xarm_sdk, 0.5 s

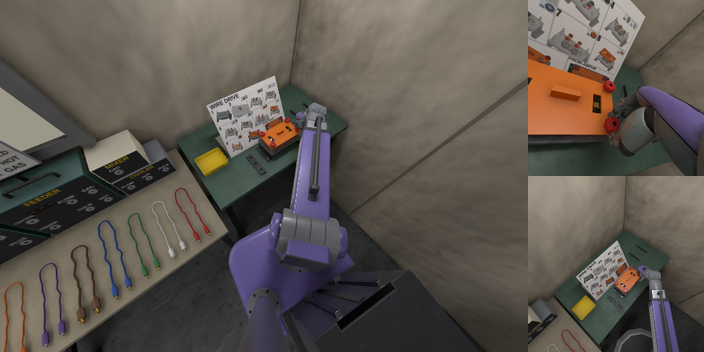R 554 -354 125, 1 0 -100, 94 -34 0, 18, tips 7 32 121, 26 64 123, 6 65 123, -8 29 64, -17 31 56. Base. Camera 15 139 827, 45 -23 -86, -46 -89 0
arm.set_servo_cartesian([554.4, -354.1, 124.7, 179.7, -0.2, 69.9])
arm.set_gripper_position(165)
arm.move_thumb(6.9, 31.8, 120.5)
arm.move_index(25.8, 64.4, 122.9)
arm.move_middle(5.7, 65.2, 122.9)
arm.move_ring(-7.7, 28.9, 64.1)
arm.move_little(-17.1, 31.0, 56.3)
base.move(0.0, 0.0, 0.0)

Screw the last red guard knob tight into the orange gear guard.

arm.set_servo_cartesian([554.8, -353.3, 125.4, 179.8, 0.1, 54.0])
arm.set_gripper_position(43)
arm.move_thumb(27.8, 57.8, 108.4)
arm.move_index(21.1, 49.6, 118.3)
arm.move_middle(5.4, 49.3, 115.9)
arm.move_ring(-8.0, 28.7, 63.4)
arm.move_little(-16.7, 31.0, 57.0)
base.move(-0.1, 0.1, 0.0)
